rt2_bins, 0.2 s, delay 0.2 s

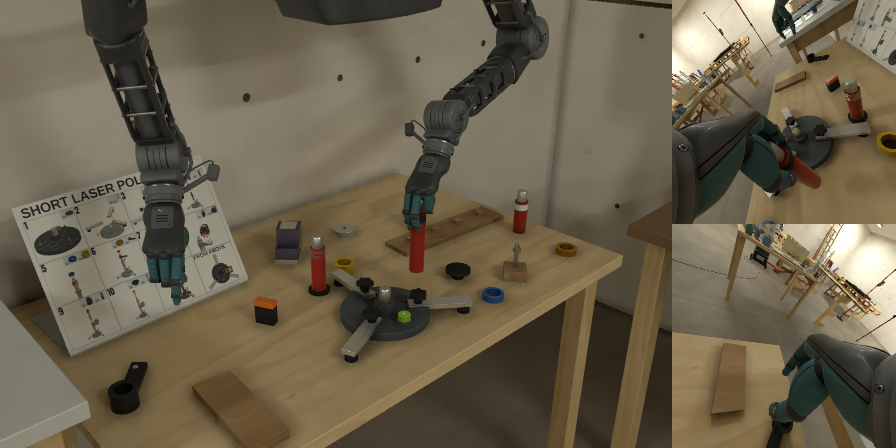R 133 -533 213, 0 0 -100, 83 -56 0, 29, tips 15 16 124, 15 77 126, 6 43 74, -10 40 66. L 138 17 166, 0 0 -100, -40 92 0, 25, tips 16 -27 124, 24 -66 125, 6 -66 125, -10 -42 56. Base. Camera 1107 -971 805, -71 56 -42, 63 78 -2

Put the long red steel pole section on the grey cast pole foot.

0 128 128 128 128 128 128 178 128 128 128 128 128 128 128 128 128 128 128 128 134 104 136 128 128 144 228 128 128 128 128 128 128 128 128 128 128 128 128 128 128 128
